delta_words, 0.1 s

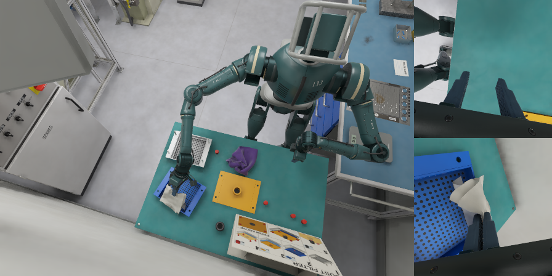R -219 1143 210, -33 76 -56, -39 -65 -65, 3. L 394 1143 392, 0 100 0, -28 0 -96, 44. Base. Camera 1251, -5 91 40, 100 5 0

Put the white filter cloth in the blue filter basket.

R right 12 down 32 away 19 tipaway 3 tipright 2 close 2 L right 0
